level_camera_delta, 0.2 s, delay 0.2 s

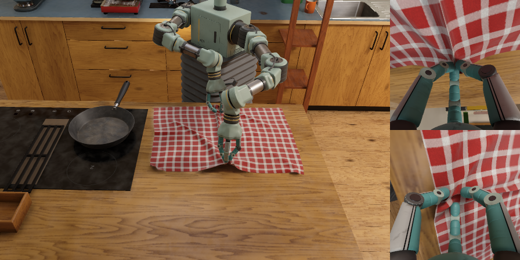R 122 962 1390, 17 93 -32, -56 -18 -81, 23, tips 0 -19 146, 17 9 147, -17 10 146. L 129 928 1010, -6 95 -30, 95 15 27, 0, tips 0 10 147, 4 -5 147, -7 -5 148. Camera 980, 0 62 79, 100 -1 0

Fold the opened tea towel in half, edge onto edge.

R499504502500500500487t500507501i494497500m506496500 L500500500500500500512t500483491i482513485m522514484
